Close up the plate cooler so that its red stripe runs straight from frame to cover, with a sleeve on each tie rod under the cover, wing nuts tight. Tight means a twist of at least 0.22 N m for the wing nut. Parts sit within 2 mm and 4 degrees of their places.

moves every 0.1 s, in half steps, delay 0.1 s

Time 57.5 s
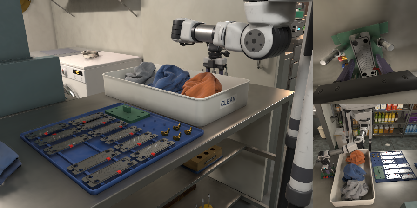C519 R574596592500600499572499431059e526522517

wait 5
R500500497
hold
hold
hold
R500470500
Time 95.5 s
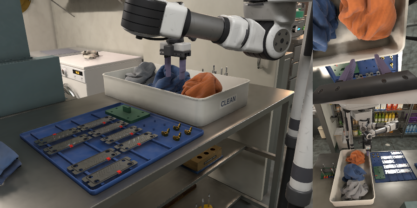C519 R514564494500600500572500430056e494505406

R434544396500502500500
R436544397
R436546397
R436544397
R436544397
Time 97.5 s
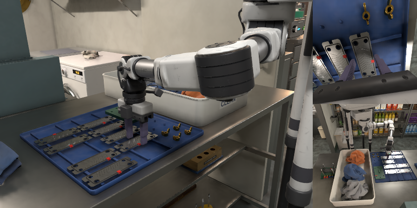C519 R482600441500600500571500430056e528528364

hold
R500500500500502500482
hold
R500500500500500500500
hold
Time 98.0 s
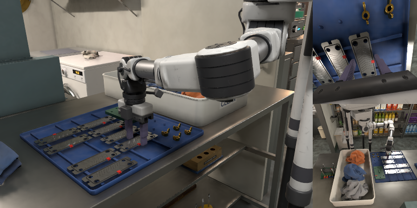C519 R482600441500600500570500429056e528528364

hold
hold
hold
hold
R503470505
R511438515
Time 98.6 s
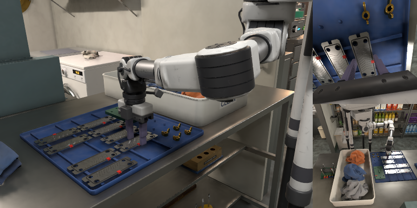C519 R482600441500600500571500429049e529528364

R529420543
R545420573e458468530
R555428592e441474544
R561434598
R564436600
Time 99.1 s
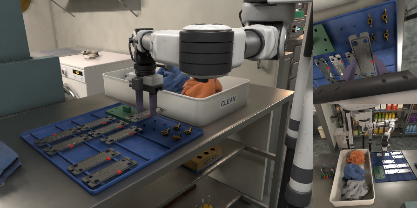C519 R491580457499600499571500429049e521520369

R566440601
R564440603
R563442604
R565444606501498498500
R566450607
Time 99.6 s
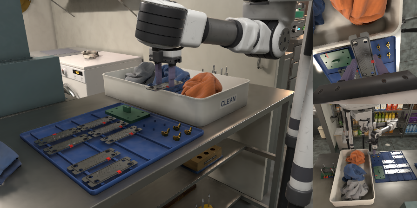C519 R508564483499600499571500429049e502509391

R568462608
R568474611
R571486614
R571494614
R571500614
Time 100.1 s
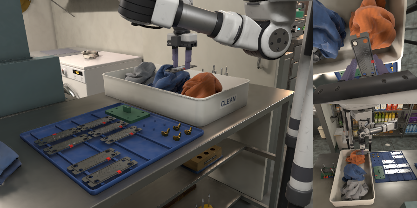C519 R525557512500600499571499430049e490498426

R570502615
R571502617502500501500
R571504617
R570506615
R568510614
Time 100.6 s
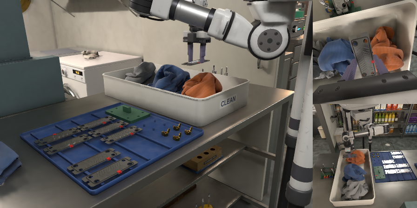C519 R544557542499600499572500430049e493494464

R568516614
R568524614503498500500
R567532613
R566538610
R563542607
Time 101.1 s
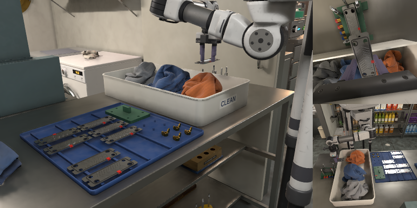C519 R563564574499600499572500431049e512499501

R560544602500500500500
R546542582
R528536556
R511522528
hold
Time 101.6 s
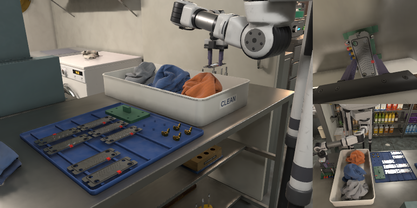C519 R574573592499600498572499431049e526506515

hold
hold
hold
hold
R499516502
R499530502
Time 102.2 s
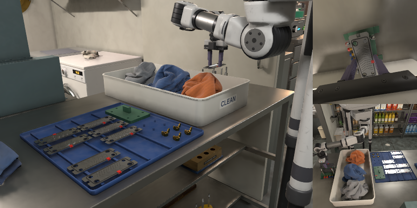C519 R574573592499600499572500431049e527507516

R500532500
R500526500
R500532500
R498546499
R498556499
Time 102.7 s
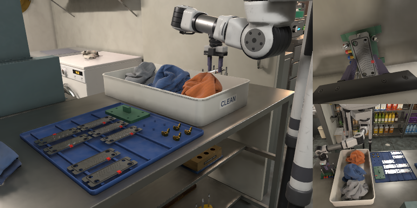C519 R574582592499600499572500431049e527511517

R499554502
R499536502
R499518502500500500514
R499504502500500500507
hold
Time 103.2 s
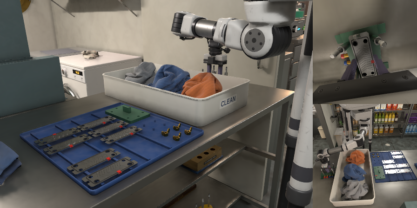C519 R574591592499600499572499431049e527516517

hold
hold
hold
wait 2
R501468498
R497434495
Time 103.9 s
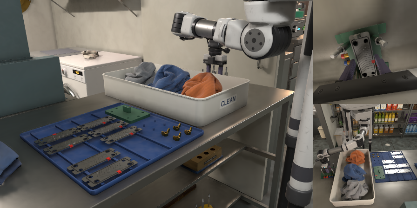C519 R574591592499600498572499431056e527515517

R483404483
R465398464
R442410442
R426434423500500500500
R415454411
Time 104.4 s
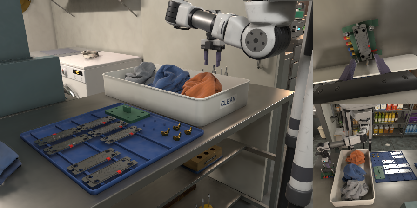C519 R567570586499600499572500431056e519504510

R411466407
R406476406
R408482405
R406486404
R406486404
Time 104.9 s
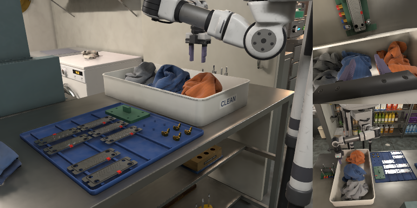C519 R545561562499600500572500431056e500497484

R405490405
R408492405
R408498405
R406504404e481514378
R406510404499502502500e488520379
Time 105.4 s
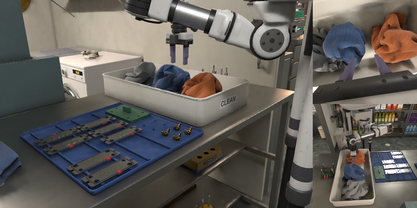C519 R521558537500600500572500431056e490496452

R408514405
R408520408
R408526408498500499500
R409530409
R409530409
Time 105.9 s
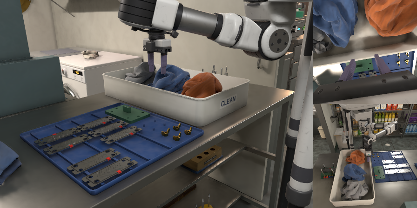C519 R497563512500600500571500430056e490501422

R409530409
R411532407
R411534407
R409532409
R409532409
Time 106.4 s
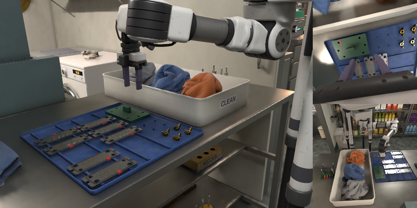C519 R474571488500600500571500430056e496508400

R409532409
R411532407
R409530409
R409532409500502500500
R409532409
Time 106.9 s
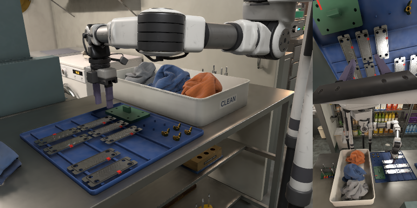C519 R451579464500600500571500430056e502514389

R413534412
R419536417
R437538438
R462536462
R482522484
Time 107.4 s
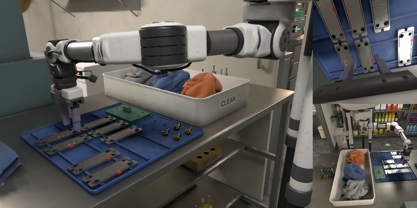C519 R431589442501600500571499429056e503520388

hold
R499500502
hold
R500506500
R500528500
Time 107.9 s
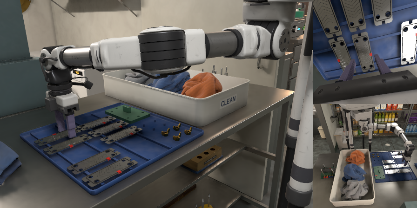C519 R428592440500600499571500429056e502522388

R499550502
R500548503
R499528502502500501500
R500510500
hold
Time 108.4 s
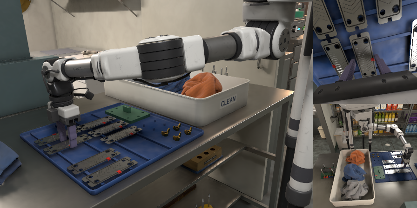C519 R428600440500600500571500429056e502526389

R500500500
R500500500500500500482
hold
hold
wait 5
R506470505
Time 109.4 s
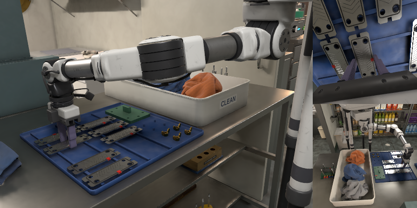C519 R428600440500600500571500429049e502526389

R517440517
R543426542
R568434569e505470494
R584446586e500470503
R591454591e496474507
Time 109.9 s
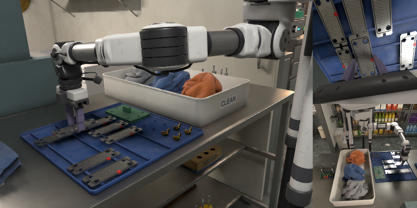C519 R436588448499600500571501429049e503519387

R592458592
R592458592
R592462595
R592460595
R591460594
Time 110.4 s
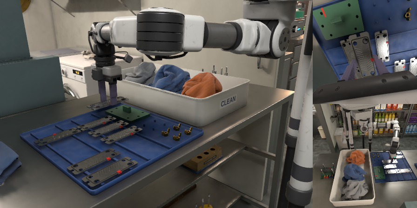C519 R459576472499600500571501429049e501512391

R592460592
R591460594500498500500
R591460594
R591462594
R592464592
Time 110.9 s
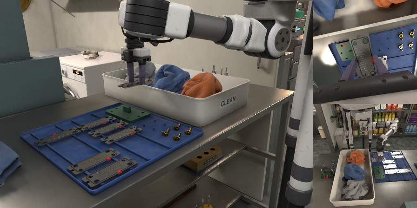C519 R485565499499600500572500430049e492503411

R594470594
R594476594
R592484595
R594488596
R595494598501500498500
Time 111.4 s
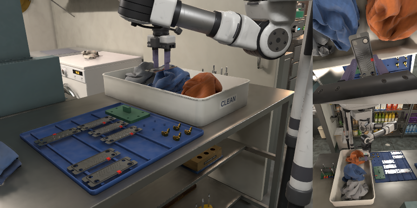C519 R506559521499600499572500430049e489498433

R595498598
R594500596
R594500596
R594504596
R595510598
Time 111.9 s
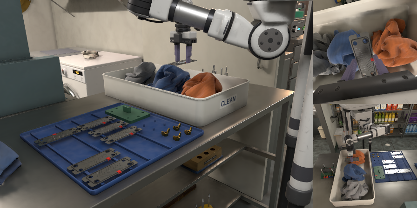C519 R530558547500600499572500430049e493495465

R594516596
R594520596
R592528595
R591534594
R588540591
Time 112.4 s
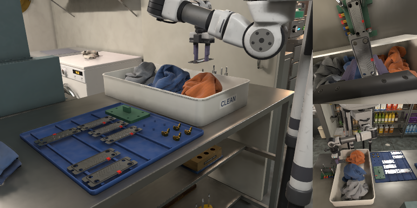C519 R557563575500600499572500430049e511500501

R582542586501498498500
R563540568
R542534546
R520520523
R505506507502500501500
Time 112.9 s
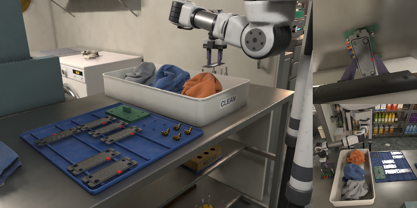C519 R573572591500600499572499431049e526506515

R497500500
hold
hold
hold
R500516500
R500530500
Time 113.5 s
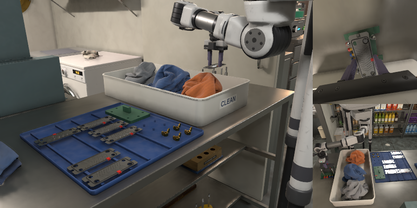C519 R574573592499600500572500431049e527507516

R501532498
R500526500
R500530500
R500542500
R500550500
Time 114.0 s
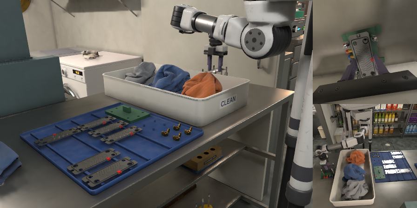C519 R574581592499600500572500431049e526511516

R500548500
R498532499
R500516500500500500514
R500504500500500500507
hold
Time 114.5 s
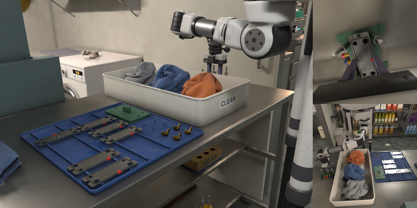C519 R574590592499600500572500431049e526515517

hold
hold
hold
hold
hold
R500468500
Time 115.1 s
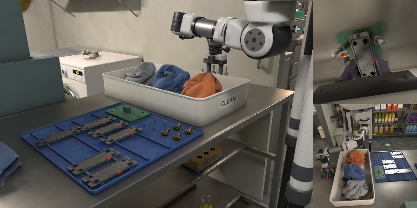C519 R574591592499600499572500431056e526516517

R497434497
R485402487500498500500
R468394473500494500500
R441406452500476500500
R421432432500456500500
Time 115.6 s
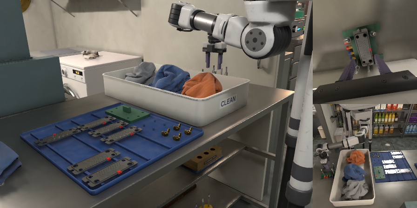C519 R571573590499600500573500432056e523506513

R406456419498446499500
R401468415498444499500
R400480414498442499500
R400486414499442502500e438480397
R398492413499444502500e438504394
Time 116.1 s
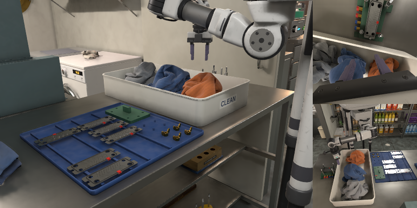C519 R548561570500600500596500471056e505495490

R397492414498444499500e444510391
R396494413498444499500e455500387
R398494413500444500500
R400496414499444502500
R397500414497444500500
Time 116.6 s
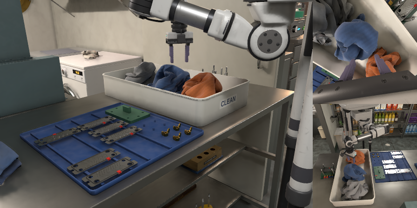C519 R522559547500600500598500521056e492494461

R397506414498444499500e485510395
R398510413500444500500e485532398
R400518414500444500500e493530401
R400522417500444500500e502518409
R400526417499444502500
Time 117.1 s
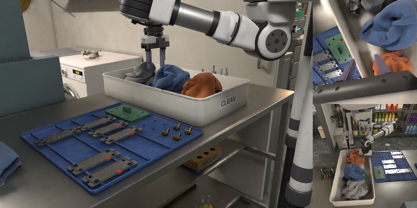C519 R496560524500600500575500566056e489497434

R403530417499444502500
R403534417500444500500
R402534418500444500500
R400534417500444500500
R402534418499444502500
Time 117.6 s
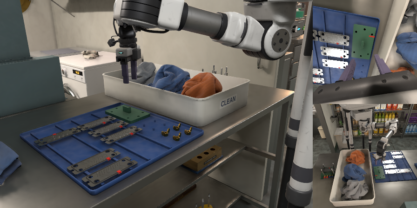C519 R471568502501600500534500594056e492501414

R403534417499444502500
R403534417500446500500
R400534417502446501500
R400532417500444503500
R403534417499444502500
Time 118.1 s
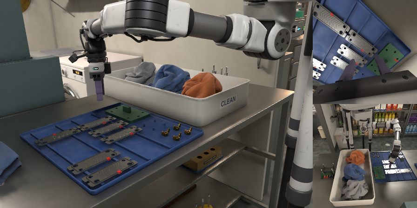C519 R445577480501600500484500599056e495505405

R403534419500444500500
R403536422500446500500
R411538426499450502500
R432538444499458502500
R458536466500470503500
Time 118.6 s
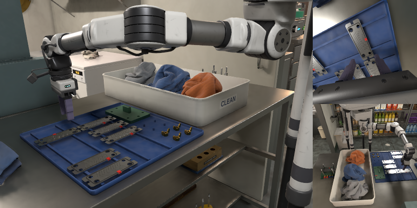C519 R421586458501600500439500580056e493513406

R480522486500486503500
R494508495499496502500
hold
hold
hold
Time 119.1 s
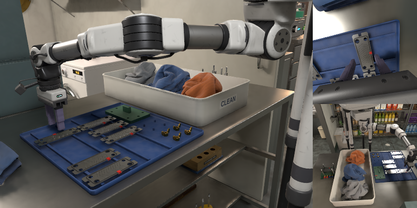C519 R416591454500600500429500570056e492516407

hold
R500528500
R500554500
R499552502
R499528502
